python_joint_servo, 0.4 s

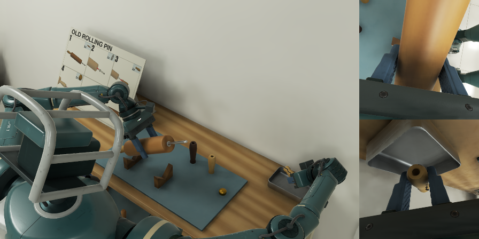R joints 76 44 -73 40 -66 68 -66, 659 -366 914, 38 51 -77, -80 60 0, 25. L joints 94 41 -89 97 -62 68 -47, 463 59 1008, -9 -57 -82, -99 15 0, 54. Torso joints 369. Base. Camera -371 -533 1957, 67 39 -63, 50 -87 -1
right.servo_j([1.332, 0.760, -1.278, 0.695, -1.149, 1.183, -1.155])
right.gripper.move(0.025)
left.servo_j([1.639, 0.707, -1.556, 1.690, -1.082, 1.179, -0.816])
left.gripper.move(0.054)
torso.move(0.369)
base.move(0.000, 0.000, 0.000)

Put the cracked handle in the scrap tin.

right.servo_j([1.283, 0.739, -1.268, 0.661, -1.138, 1.150, -1.202])
right.gripper.move(0.000)
left.servo_j([1.642, 0.708, -1.555, 1.692, -1.081, 1.181, -0.814])
left.gripper.move(0.044)
